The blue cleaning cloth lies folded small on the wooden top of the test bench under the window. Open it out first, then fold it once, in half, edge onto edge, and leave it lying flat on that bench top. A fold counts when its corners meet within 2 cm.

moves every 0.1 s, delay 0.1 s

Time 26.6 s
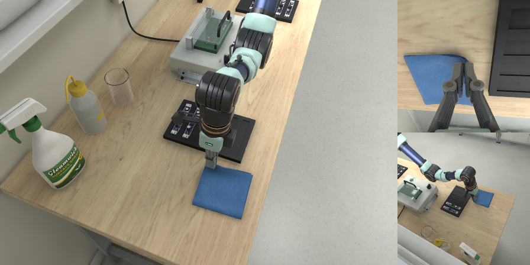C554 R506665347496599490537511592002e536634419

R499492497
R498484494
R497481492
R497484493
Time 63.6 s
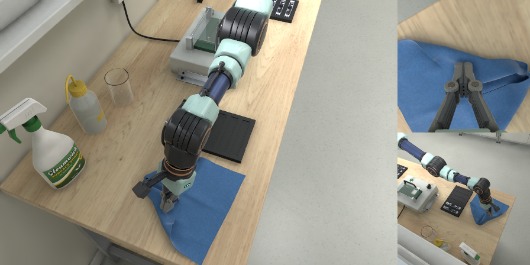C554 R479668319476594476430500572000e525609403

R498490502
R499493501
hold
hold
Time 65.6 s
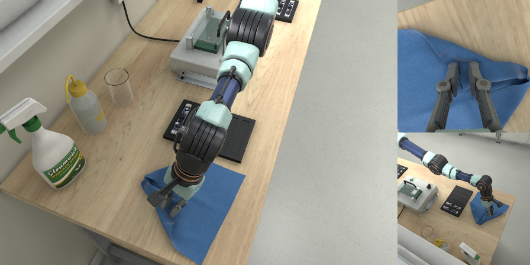C554 R481669319467592480424486563013e529608401

R497500503
R497499502
R497499501500500500495
R498500501
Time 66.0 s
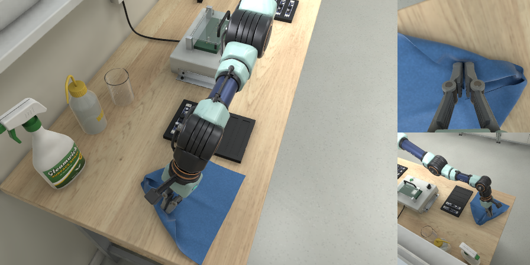C554 R479669320467592480424486563002e528609402

hold
R500499501
R500497500
R499495501
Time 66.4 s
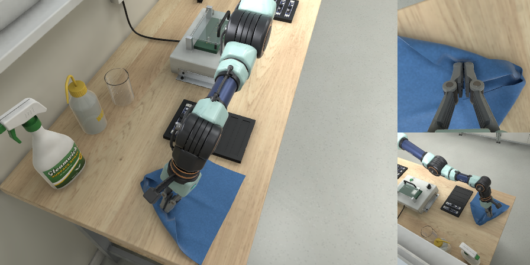C554 R479669320467592480424487563002e528610402

R498491501
R498489502
R499492501
hold
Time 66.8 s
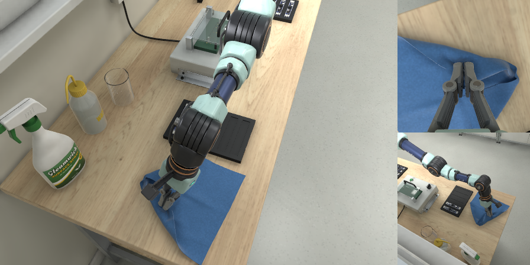C554 R479665321467592480424487563002e528611402

hold
hold
hold
R500496500494501503500
R499493501487502506500
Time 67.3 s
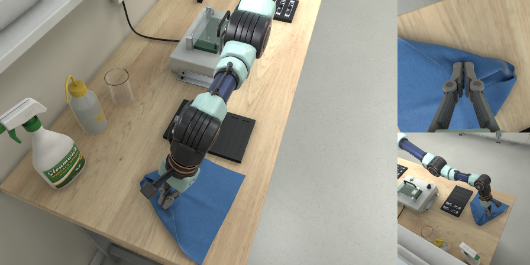C554 R478664320467592479424487564002e529614404

R499494503484504507500
R497493501484506506500
R495492498487509501500
R493492497490511496500
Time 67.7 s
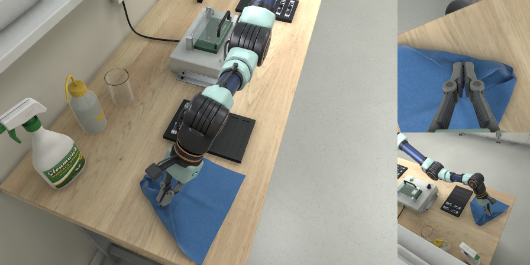C554 R478662321458583464429495570002e532625412

R491492495492513493500
R491495496494514492500
R490496496494514491500
R491497496493514491500
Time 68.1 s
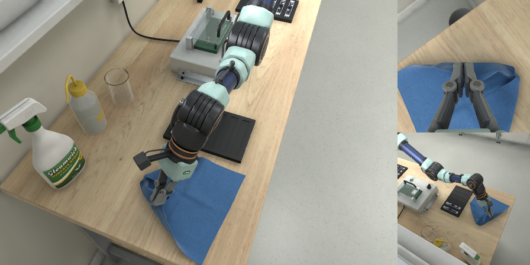C554 R474659319459583462446511583002e529622410

R491498496493513491500
R491499496494513490500
R490500497494513490500
R491500496493513490500
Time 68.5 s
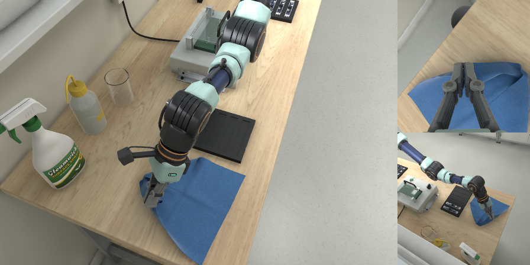C554 R470658318462584462464525590002e526618408

R491501497493513490500
R491502497493513490500
R491503496493512490500
R490504496493512490500
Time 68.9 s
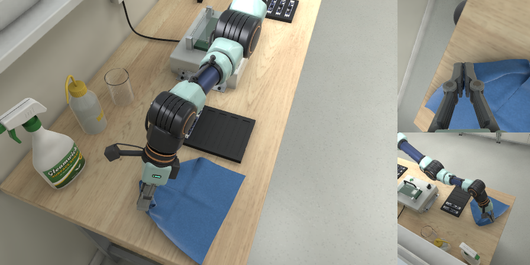C554 R466659316468586460490539592002e521611406

R489506495491511491500
R488511495490509493500
R488517495491505499500
R490520495492501503500
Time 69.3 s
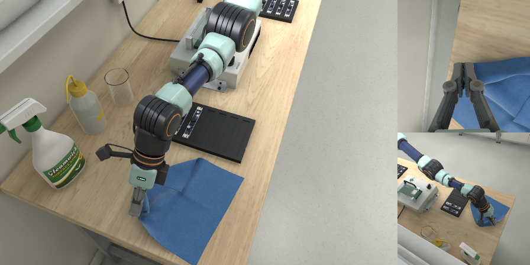C554 R460663314471584454509551586002e517607406

R496514496495500503500
hold
hold
hold
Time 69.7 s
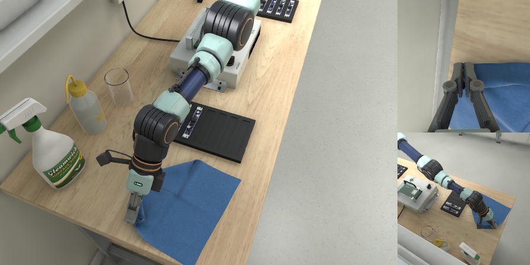C554 R459667312469580449508556583002e517607406

R500500501500500500516
R500499500
hold
R500498500
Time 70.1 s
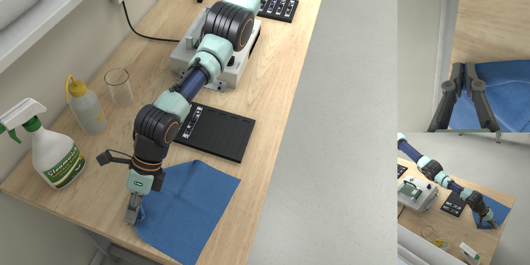C554 R459667313469580449508556583009e517608406

R501490504500499501500
R502483508501497502500
R502487506502493504500
R500495502503488507500
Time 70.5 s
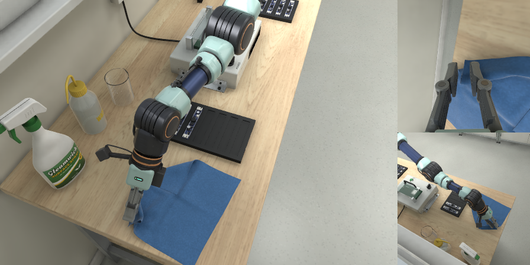C554 R459662315469580449504555583018e518614410

R498499500504486509506
R498500501504486509503
R499500500504486509500
R499500501504486509500
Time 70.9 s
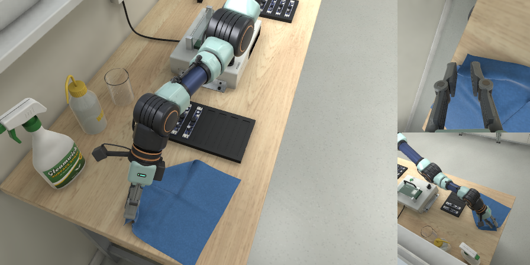C554 R459662315469579447482550585021e518615410

R498500500504486509500
R498501500504486509500
R498501500504486509500
R499501501504486509503
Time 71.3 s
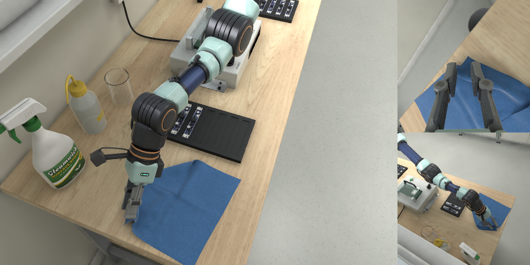C554 R458662315470578445455539580021e517615411

R499501500504486509500
R498501500504486509504
R497500500504486509500
R498500500504486509500
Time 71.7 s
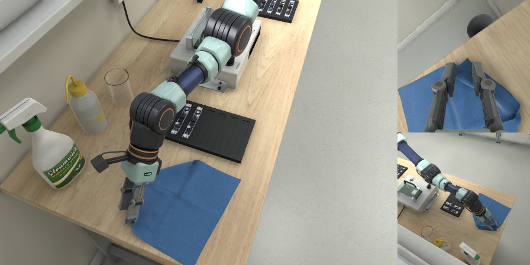C554 R457662315471577443434527570025e516615412

R498501500504486509500
R498501500504486509500
R498501501504486509500
R499502500504487509503
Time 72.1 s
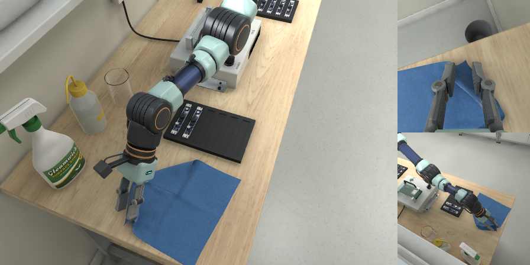C554 R456663315473577442417512555025e515615412

R499505500503488508500
R499507500503490506500
R499505501502495503500
R499501500500498501500
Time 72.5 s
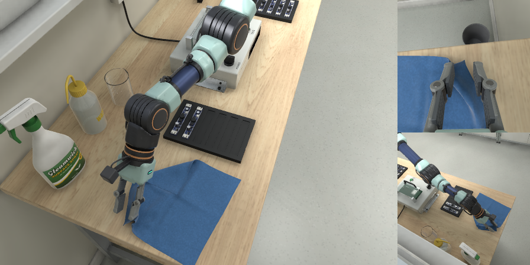C554 R456665315474577442409500540028e515614412

R500500500
hold
R499500501500501500483
R495501506501503501500
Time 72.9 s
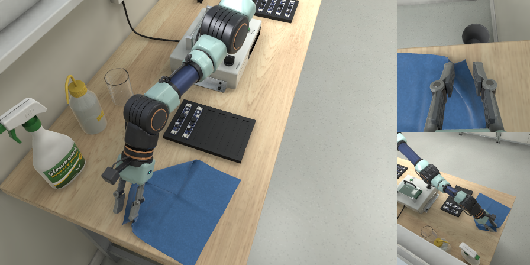C554 R456665315474577441408500540028e515614412

R491502511502504501500
R492507509502503500500
R496510505
R499507502
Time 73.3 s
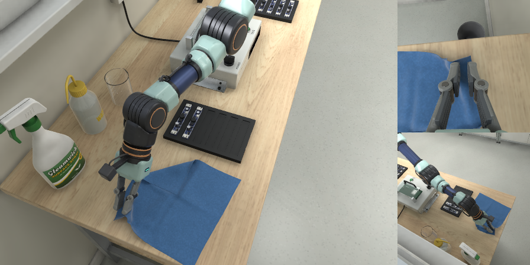C554 R453667319471578444410498544011e514615413

hold
hold
hold
R500501500
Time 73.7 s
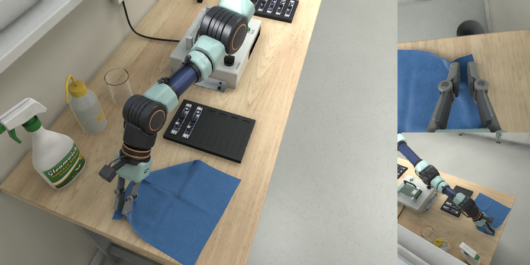C554 R453668319471578444410498544011e514615413

R500503499
R500504499500500501500
R500504500
R500505501
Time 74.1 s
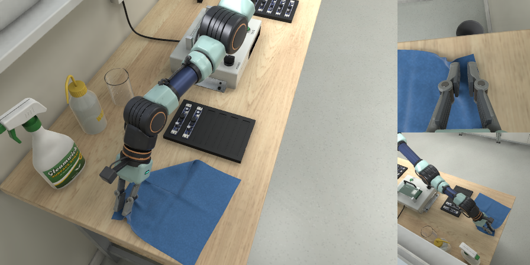C554 R453670319471578444410498544011e514615413

R500506500
R500500500
hold
hold
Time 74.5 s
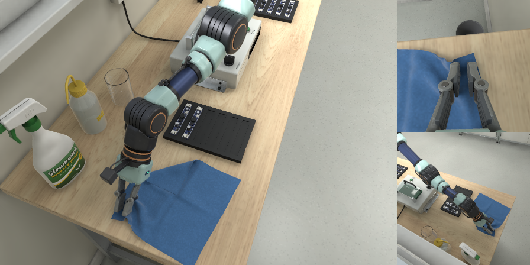C554 R453670319471578444410498544011e514615413

hold
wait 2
R496500503
R491501506
R489501508
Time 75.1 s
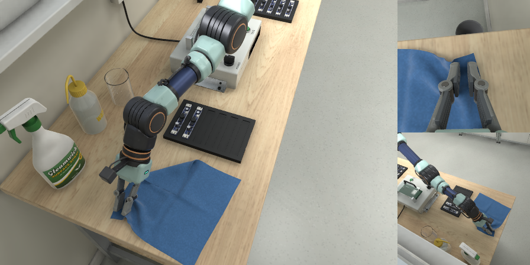C554 R451670320471577444410498544011e513614413

R489501507
R489501507
R489501507
R490500507
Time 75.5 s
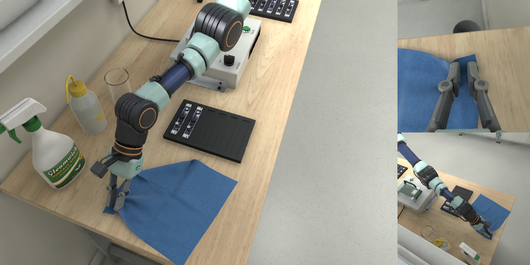C554 R446670323471577444410498544011e510613414

R490500506
R493500504
hold
R501498500
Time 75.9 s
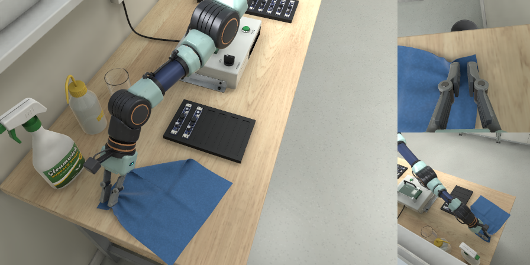C554 R443670325471578444410498544011e509612415

R501494500
R500488500
R500485500
R500490500
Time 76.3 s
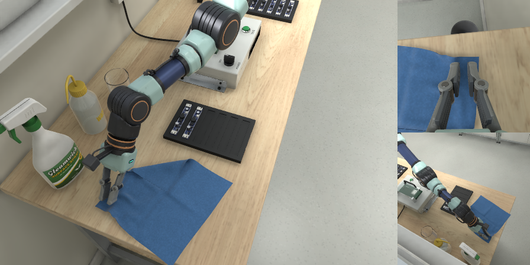C554 R443665325471578444410498544011e509614416

hold
hold
R509500501502506497504
R519500503505513493500
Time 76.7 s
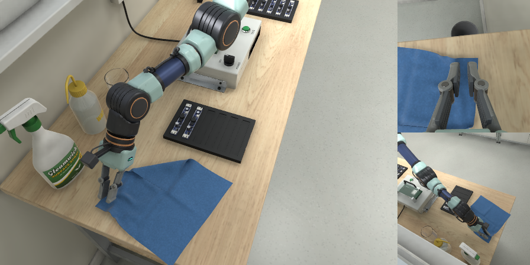C554 R444665325470578445411498545011e509614416

R524500503506515492500
R524500503507516493500
R523500504507516493500
R523500504506516492504
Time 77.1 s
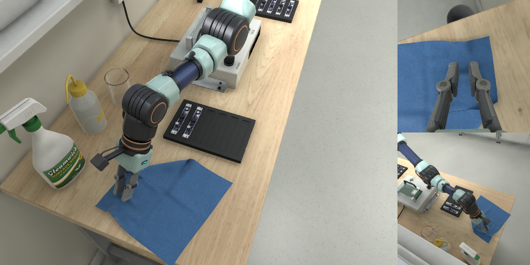C554 R455665327469587461425503566015e516616413

R523499504506516492500
R524500503507516492500
R523500503507515493500
R523499504507515493504
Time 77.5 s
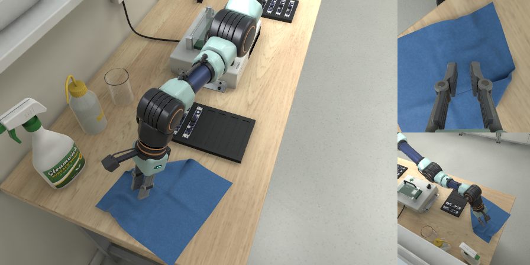C554 R465664328471593476443503582019e520614408

R524500505507516492500
R523501504506515492500
R518507503505512494500
R512513502503507496500
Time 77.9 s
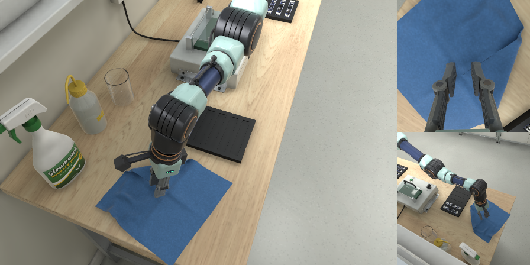C554 R474666330477597490463501593023e522609404

R506510501502503498500
R501503500501501499504
hold
hold
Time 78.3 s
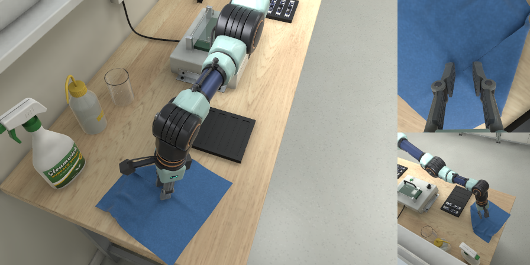C554 R476668330479597492466500594027e522607403

R500500501500500500497
R500500500
hold
hold
